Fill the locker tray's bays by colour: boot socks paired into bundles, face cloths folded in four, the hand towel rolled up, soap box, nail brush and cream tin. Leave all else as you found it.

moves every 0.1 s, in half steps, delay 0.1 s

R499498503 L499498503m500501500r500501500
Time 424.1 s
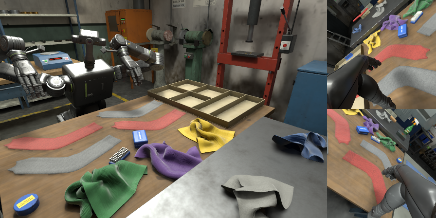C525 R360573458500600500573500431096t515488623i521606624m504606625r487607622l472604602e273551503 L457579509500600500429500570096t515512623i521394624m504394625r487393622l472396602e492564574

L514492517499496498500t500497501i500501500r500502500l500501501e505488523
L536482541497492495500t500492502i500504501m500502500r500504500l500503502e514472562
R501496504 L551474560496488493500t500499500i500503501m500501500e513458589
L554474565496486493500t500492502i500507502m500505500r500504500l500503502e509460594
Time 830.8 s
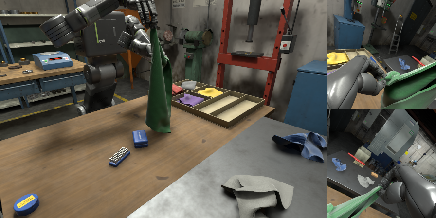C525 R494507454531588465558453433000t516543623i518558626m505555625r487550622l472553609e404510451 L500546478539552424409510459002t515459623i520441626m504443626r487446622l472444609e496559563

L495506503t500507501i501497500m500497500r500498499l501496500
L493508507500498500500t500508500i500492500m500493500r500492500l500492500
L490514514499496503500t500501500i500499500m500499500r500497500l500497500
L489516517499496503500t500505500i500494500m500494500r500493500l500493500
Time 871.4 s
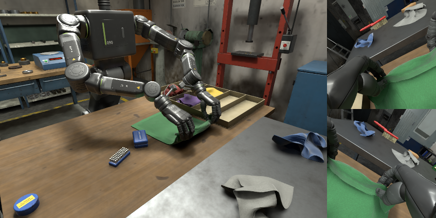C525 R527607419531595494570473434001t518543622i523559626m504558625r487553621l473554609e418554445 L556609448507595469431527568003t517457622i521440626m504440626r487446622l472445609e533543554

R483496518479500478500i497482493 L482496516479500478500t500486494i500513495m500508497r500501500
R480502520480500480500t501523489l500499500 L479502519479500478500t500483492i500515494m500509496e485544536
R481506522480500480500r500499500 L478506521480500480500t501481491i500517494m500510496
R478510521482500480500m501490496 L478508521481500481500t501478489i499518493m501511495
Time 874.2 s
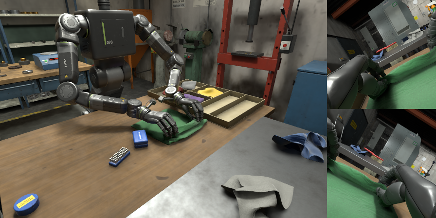C525 R514613433561572466553432450000t518544622i521560626m505558626r487552622l472553609e395578464 L543614460536572441448568551002t518457623i521440626m503442626r487449622l472447609e522567574

Rt498490502i500500499m500502499r500508500l500509500 L496496505t497509501i500499499m501497499r500490500l501493500
R497496502t497488502i500501499m500503499r500508500 L497496502t497510501r500492500l500493500
Rt497489502l500505500 Lt497508501m500497500r500495500l500494500
Rt498492501i500502500m500503500r500504500l500503500 L497498502t498506501i500498500m500498500r500497500l500495500
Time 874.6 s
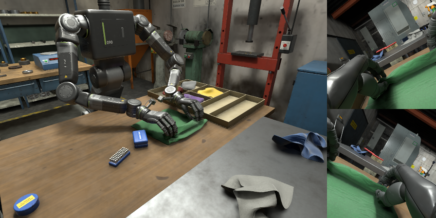C525 R513613433561572466553432450006t517539623i521560625m504559625r487558621l473560609e394579464 L543614461536572441448568551008t516463624i521440625m504441625r487442622l472441609e522567575

R498498504t500496500i500504500m500504500r500504500l500505500 L498496504t500504500i500496500m500496500r500496500l500495500
R495496508t500499500i500503500m500503500l500503500 L497496507t500502500i500497500m500497500e507494503
R490492511501500502500t500498500i500504500m500503500r500504500l500504500 L492492510501500502500t501503500i500496500m500496500r500496500l500496500
R487490513502500503500t500498500m500503500r500503500l500503500 L486490511502500503500
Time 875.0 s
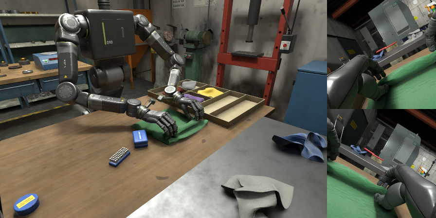C525 R513613434561572466553432450019t515529624i521564625m504564625r487564622l472566609e393579464 L542614461536572441448568551019t515470624i521437625m504436625r487436622l472434609e522567576

R485488514502500503500t500498500i500503500r500503500l500503500 L483488514502500503500t500503500i500497500m500497500r500497500l500497500
R483488514502500503500t500498500m500502500r500502500l500503500 L483488514504500502500i500498500l500498500
R484488513504500502500t500498500i500502500m500502500r500502500 L485488514504500502500t500502500i500498500m500498500r500498500l500498500
R490486511505500504500t500497500i500502500m500502500r500502500l500502500 L489486512505500504500t500502500i500498500m500498500r500498500l500498500
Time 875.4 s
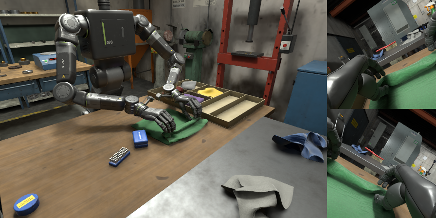C525 R510611436559574468555434449024t515527624i521567625m504567625r487567622l472569609e390578463 L539612464535574442447566553025t515473624i521433625m504433625r487433622l472431609e523566578

R497480507512500511500t501496500i500504500m500504500r500504500l500503500 L494482506510500512500t500504500i500496500m500496500r500496500l500496500
R501474502516500518500i500503500m500502500r500503500 L500476500518500520500t500503500i500498500m500498500r500497500l500497500
R505472497521500522500t500495500i500505500m500505500r500505500l500505500 L504472495521500522500t500506500i500495500m500495500r500495500l500495500
R507474496522500524500t500497500i500502500m500502500r500502500l500503500e526460448 L506472494522500524500t500502500i500498500m500498500r500498500l500498500
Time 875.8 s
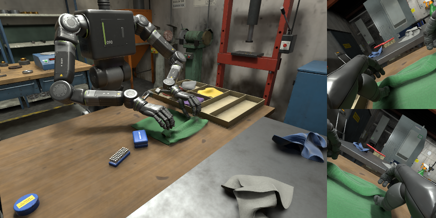C525 R509608438553580474559442444032t515523624i521570625m504570625r487571622l472573609e390575459 L538609466528581448441557557032t515476624i521430625m504430625r487429622l472427609e526563579

R507474493522500524500t500494500i500506500m500507500r500506500l500506500 L507474493522500524500t500506500i500493500m500494500r500494500l500494500e534452475
R507478493522500524500t500498500i500502500m500502500r500502500l500502500 L509478492522500524500t500502500i500498500m500498500r500498500l500498500
R510484489522500524500t500494500i500505500m500506500r500506500l500505500 L510482489522500524500t500506500i500494500m500494500r500494500l500494500
R511492488522500524500t500498500i500502500m500502500r500502500l500502500 L511492488524500522500t500502500i500499500m500498500r500498500l500498500
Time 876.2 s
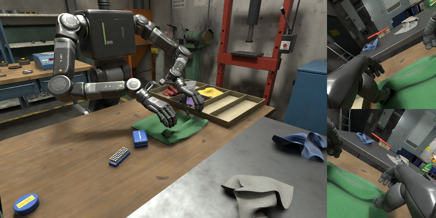C525 R510604437541590485566460437041t515519624i521575625m504575625r487575622l472578609e396567449 L539606465516590460434540564041t515481624i521425625m504425625r487425622l472423610e533554575

R515494486522500524500t500495500i500505500m500505500r500505500l500505500 L515496486524500522500t500505500i500495500m500495500r500495500l500495500
R518498484522500524500t500498500i500502500m500502500r500502500l500502500 L518500484522500524500t500502500i500498500m500498500r500499500l500499500
R518502484522500524500t500496500i500504500m500504500r500504500l500504500 L518504484522500524500t500505500i500496500m500496500r500496500l500496500
R515508483522500524500t500497500 L517508486521500522500i500497500
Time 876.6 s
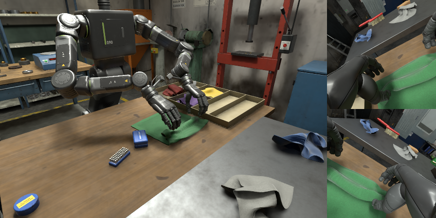C525 R513603434522597503572485432050t515514624i521580625m504580625r487580622l472582610e405561445 L541605462498598478429514569050t515485624i521421625m504420625r487420622l472418610e536547567

R515516486521500522500 L515512486520500520500
R513520487519500519500 L511516488518500520500e494480454
R507512493512500511500 L506510494510500512500e496486472
L503502501503500505500
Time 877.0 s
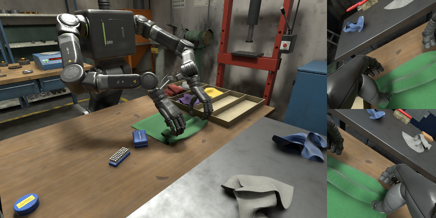C525 R516607431506598518572508431055t515512624i521582625m504582625r487583622l472585610e415556445 L544608460483598493429493570056t515489624i521418625m504418625r487418622l472415610e535542558

hold
hold
R489502505495500496500t500502500i500498500m500497500r500498500l500498500 L494500509497500495500t500497500i500503500m500502500r500502500l500502500
R482506505493500493500t501506500i500497500m500499500r500495500l500495500 L492506517495500492500t501494500r500505500l500505500
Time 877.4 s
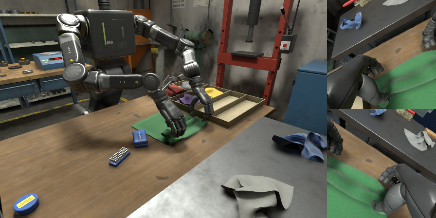C525 R516607431505598520572511431055t515512624i521582625m504582625r487583622l472585610e416555445 L544609460480598494429490570056t515489624i521418625m504418625r487418622l472415610e535541557

R477506508491500489500t500503500i500498500m500498500r500498500l500499500e462512493 L491508523492500491500t500497500i500502500m500502500r500502500l500501500
R476504511491500489500t500505500i500495500m500495500r500495500l500497500 L489506524489500490500t500495500i500505500m500505500r500505500l500503500
R476504511492500491500t500504500i500495500r500496500l500497500 L489506524489500490500t500496500m500505500r500504500l500503500
R479506509492500491500m500495500 L493508522492500491500i500505500m500505500
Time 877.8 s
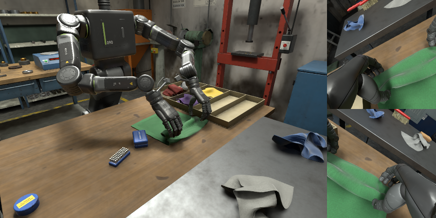C525 R513609432510598515572503431049t515516624i521580625m504580625r487579622l472582610e409558444 L543610463486598490429497570050t515485624i521420625m504420625r487421622l472418610e536544563

R486510504494500494500t500506499i500497500m500499500r500495500l500494500 L495510515494500494500t500493499i500503500m500502499l500503500
R493516504498500497500t501511498i500495499m500498499r500495500l500494500 L496514505t500499500m500502500r500501500l500501500
R498516504498500497500t500501500i500499500m500499500r500497500l500498500 L498516501499500498500t500498500l500502500
R498516504t500497500r500502500l500502500 L498516501498500497500t500502500
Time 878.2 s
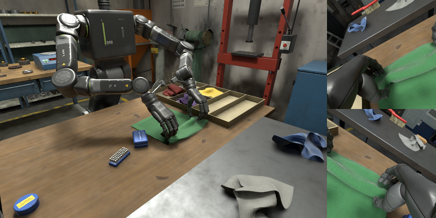C525 R509611433515598510572496431038t515521624i521574625m504575625r487574622l472576610e404560444 L542612466491598484429504570038t515479624i521426625m504425625r487425622l472422610e536547568

R497516502496500498500t499494501 L495518503
R497514502 L497518502498500497500
R497508502499500498500
Rt500502500i500498500m500498500r500497500l500499500 L498502501t500498500i500502500m500503500r500503500l501502500
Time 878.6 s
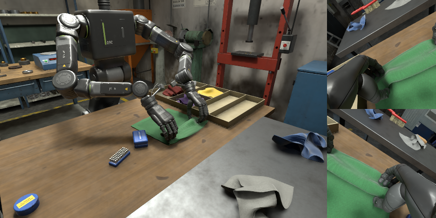C525 R509615433517598508572493431038t515521624i521573625m504574625r487574622l472576610e404562446 L542616466492598483429506570039t515480624i521426625m504426625r487425622l472424610e534549568

R499500498t500505500m500499500r500494500l500494500 Lt500495500m500501500r500506500l501506500
R501500497t501513498i499494499m500497499 L500500500501500502500t501486498i500507499m500504499
R502498499501500502500t500504500i500496500m500496500l500498500 Lt502476494i499512497m500507498r500505500l500505500
R502498499t500503500i500496500r500496500l500496500 L499500498501500502500t503472490i499516496m500509497r500504500l500504500
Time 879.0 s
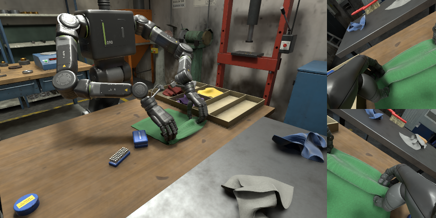C525 R509616433517598508572493431034t515523624i521572625m504573625r487571622l472573610e404563446 L542617466493598483429507570035t515477624i521428625m504428625r487429622l473427610e534549567

R502500499501500502500i500497501m500496501 L499500498t502478492i499513497m500509498r500505500l500504500
Rt500502500i500496500m500496500r500495500l500495500 L502498499501500502500i500511498m500507499r500505500l500505500
R500500500501500502500t500503500i500496500m500495500r500495500l500495500 Lt502487495i500512497m500507499r500504500
R500500500i500495500m500495500r500494500l500494500 L500500500t502485494i500513496m501508498r500504500l500504500
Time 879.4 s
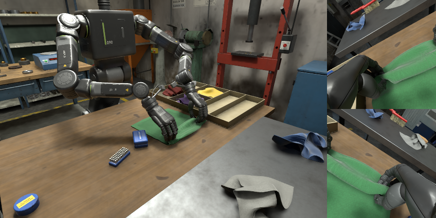C525 R510616432516598509572494431024t515528624i521566626m504568625r487566622l472568610e405562446 L543617465492598484429506570007t516458620i520437624m504435624r487435622l473433610e534549567

R502500499503500501500t500503500i500495500m500495500 L500500500501500502500t502484493i500513496m501508498r500504500l500504500
Rt500503500i500495500m500495500r500494500l501494500 L502500499t502483493i499513496m500508498r500504500
R500500500501500502500t500504500i500494500m500495500 L502500499501500502500i499514496m500509498l500503500
R500500500t500504500i500494500m500495500 Lt502482492r500503500
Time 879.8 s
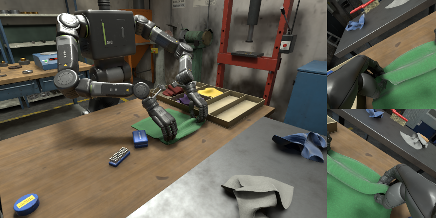C525 R510616432516598510572495431017t515530624i521562626m504562625r487560622l472562610e405562446 L543617465491598484429505570006t517458621i521439624m504437624r487439622l473438610e534549566

R500500500501500502500t500505500m500496500 L500500500t502481492i500515495m501509497r500503500l500502500
Rt500507500 Lt502480491m500509497r501503499l500502500
Rt500505499i500495499r500498500l500499500 Li499515495m500509497r501503499
Rt501515495i499489496m500495498r500493500l500493500 Lt502479491m500510497l500502500
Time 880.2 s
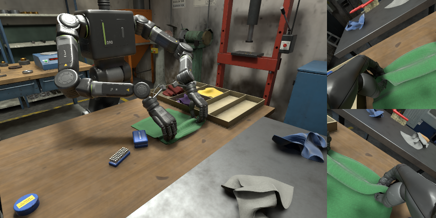C525 R510616432515598510573496431010t515533625i521558626m504558626r487557622l473559610e406561446 L543617465491598484429504570005t517459621i521439625m504438625r487442622l472441610e534548566

Rt503526490i499483494m500492497r500492500 Li499516494r500503500
Rt504531486i498481492m500491496 Lt502478490m501510496
Li500517494r500503500l500502500
Ri499481492m501492496l500499499 Lm501511496r500503499
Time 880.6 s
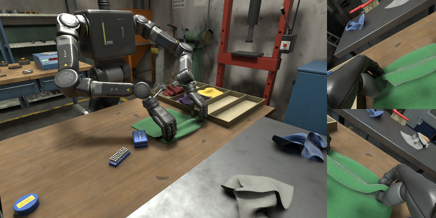C525 R510615432515598510573496431003t515537624i520555626m504555625r487551622l473552610e406561446 L543617464491598484429504570005t516459622i521440625m504439626r487443622l472443610e534548566

hold
Rt505529486r501498499l500499500 Lt502477489r500503499
Ri501481492m500491496 Li499517493
Rl500499500
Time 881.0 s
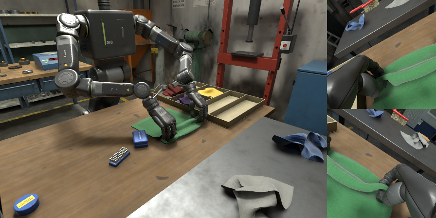C525 R510615432515598510573496431002t515538624i519555626m504555625r487549622l473551609e406561446 L543617464491598484429504570004t517459622i521440625m504440626r487444622l472444610e534548566

Rr500499500 Lr500503499l500501500
Rl500499500
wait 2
R502492499 L500494500
R504484495 L504486495t502476489
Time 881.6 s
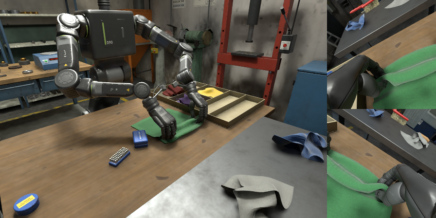C525 R510616432515598510573496431001t516538624i524554626m503554624r488548622l473550609e406561446 L543617464491598484429504570004t517459622i522440625m504440626r487445622l472445610e534548566

R507478493 L509480492m500511495
R510478489 L512476490e507482488
R513478487497500495500 L513476487498500497500i498518493
R517478482492500491500 L516478485493500493500
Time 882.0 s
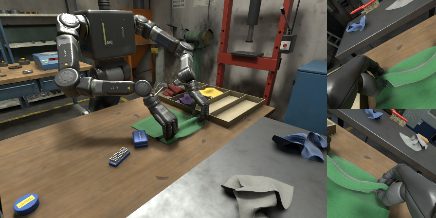C525 R512612430515598510573496431001t516538624i524554626m503554624r488548622l473550609e407560445 L545614463490598485429504570004t517459622i522440626m504440626r487445622l472445610e535546564

R522480479491500489500 L520482480489500490500i499518493
R525482476489500490500 L522484476488500489500m501512495r501502500
R524486475487500487500 L523488473487500487500
R522492476485500484500 L524492475485500484500
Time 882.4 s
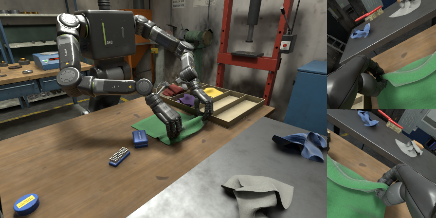C525 R517609425521598504572488432001t516538623i524554626m503554624r488548622l473550609e410559445 L550610458496598479430513570004t517458622i521440626m503440626r487446622l472445610e535546563

R521496474484500482500i495481492e505506508 L522496476484498482500t502476489r500502499l500501500
R519498478482500480500e505510511 L519498478484498482500
R517500482482500480500 L515500483484500482500i498519493
R512504490484500482500m501492497r500499500 L511500488482500483500
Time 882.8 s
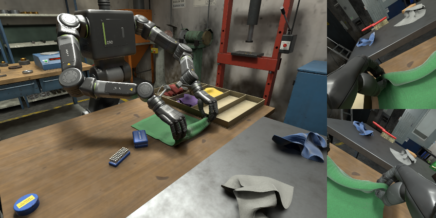C525 R522608420531595495570474434000t516539623i526554626m503554625r488548622l473550609e411561447 L555609453506595469431526568003t517458622i522440626m503440627r487446622l472446610e532549561

R507504496482500483500 L505502492481500481500i499520492m501513494r500502499
R500504500482500483500t503529487l500499500 L502502499481500481500t502476488l500501500
R494506506484500482500m501492496 L496506505484500482500r500503500
R491506508484500482500 L492506510484500482500e477536515
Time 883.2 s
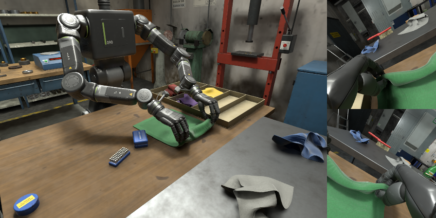C525 R524609417544588482565455439000t516539623i528552626m503553625r488547622l473549609e409566452 L557610450519588457437545563003t517457622i521439626m503440627r487447622l472446610e528557562

R487508513484500482500t502529486m501491495 L486510511482500480500e474538519
R485510514484500482500i491482492 L485512514482500483500r501502499e470542520
R485512517485500484500 L484512515484500487500e469538518
R484510515488500489500 L482510516488498489500e474528515
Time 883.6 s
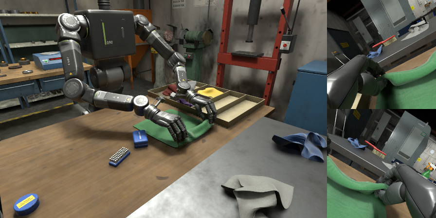C525 R523610419553581474560443444000t517540624i528553626m503554625r488547622l473549609e405575461 L556611451529581448442558558002t517457622i522439626m502440627r487448623l472447610e522564567

R484510515491502489500e488526541 L484512515491498489500
R484512515492502491500e488524541 L484514515492500491500
R489508512494500494500e492516529 L490508511
Re497506514 L496502505498500497500
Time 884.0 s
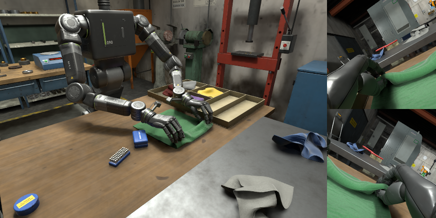C525 R520612422560573467554433448000t516540623i527554626m503554625r488547622l473549609e403581470 L553614454535573442447567552002t517457622i522439626m502440627r487448622l472447610e518570570

R498498501
hold
hold
R498496501m501490496 L497496502t501477489
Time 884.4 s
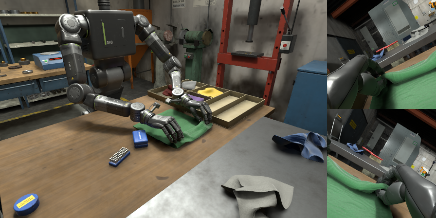C525 R519613423561572466553432450000t516540623i527554626m503554625r488547622l473549609e402582472 L553615455536572441448568551002t517456622i522439626m502440627r487448622l472447610e517570570

R497496502t502522490i493484493m501493496r500502500l499502500 Lt500483493i498517494m502510496r500499499l500498500
R497494502t500506497i494495497m501501498r500510501l499508500 L498496504t499498499i499508497m502504497r500495499l500495500
Rt500499501i496500499m501502500l500507500 L498494504t498508502i499503499m501501498r500493499l500492500
R497494502t501491501i498508499m501507500r500514501l500512500 L496492505t497514502i500497499m501496498r500489500l500488500
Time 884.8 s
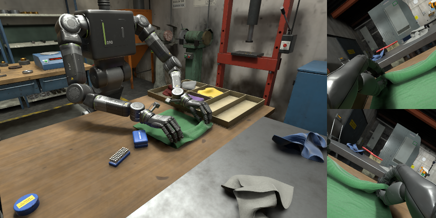C525 R519613423561572466553432450001t514540623i523556627m503556625r487552622l472553609e402582472 L552615455536572441448568551004t517458623i521439626m504439627r487445621l472444610e517570570

R493494504t501495501i498503498m501502500r500504499l500506500 L493492504t497509502i500500499m500500499r500495500l500495500
R490492507501500502500t501490500i498508498m501508499r500507499l501507500 L491492508501500502500t498512501i500494499m500494500r500493500l500493500
R488492510502500503500t500497500i499502499m500503500r500501499l500503500 L489490509502500503500t500503500i500498500m500498500r500498500l500498500
R486488511502500503500t500494500i500506500m500507500r500507500l500508500 L487488513502500503500t500504499i500494500m500495500r500495500l500494500
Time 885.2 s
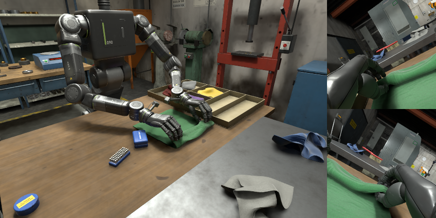C525 R518612424560572467553432449016t515531624i521562624m504562625r487562622l473562609e400582471 L551613456536573441448568552021t514472625i521437625m504436625r487436621l472435610e518570572

R484488515504500502500t500498500i500503501m500503500r500504500l500506500 L485488514504500502500t501500499i500498500m500498500r500498500l500497499
R485486514504500502500t500494500i500506501m500506500r500507500l500508500 L485488514504500502500t500503500i500495500m500496500r500495500l500495500
R489484512505500504500t500497500i500502501m500502500r500503500l500503500 L488484510503500505500i500497500r500497500l500497500
R494478506510500512500t500494500i500505500m500505500r500506500l500505500 L493480507510500512500t500505500i500495500m500495500r500495500l500495500
